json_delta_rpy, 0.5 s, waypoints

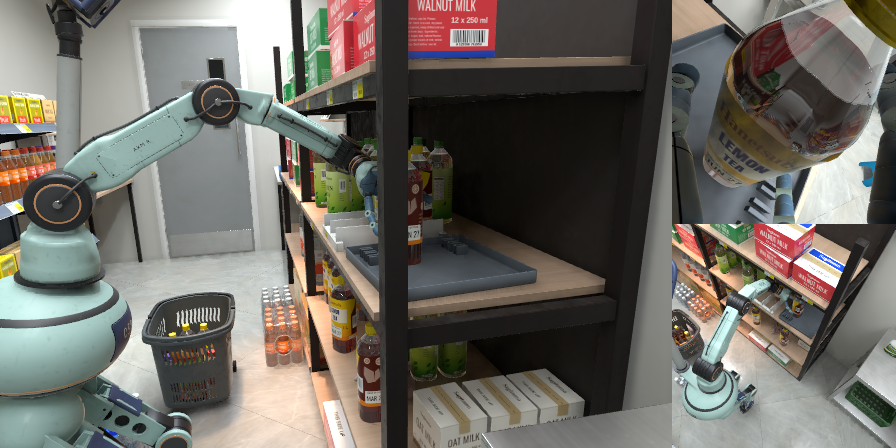R 669 -119 1016, 25 -88 -41, -96 -28 1, 142, tips 0 -82 147, 71 41 147, -71 41 146. Base. Camera 292 -1009 1204, 24 94 -24, 97 -26 -4

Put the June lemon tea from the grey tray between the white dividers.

{"arm": {"position": {"x": 0.7, "y": -2.7, "z": 0.4}, "rotation": {"roll": -0.1, "pitch": -0.1, "yaw": 0.1}, "grip": 0.95, "thumb": {"thumb_x": 0.0, "thumb_y": 6.0, "thumb_z": 1.0}, "index": {"index_x": -8.0, "index_y": -4.0, "index_z": 2.0}, "middle": {"middle_x": 13.0, "middle_y": -7.0, "middle_z": 3.0}}, "base": {"forward": 0.5, "left": -0.3, "turn_left": 0.0}}
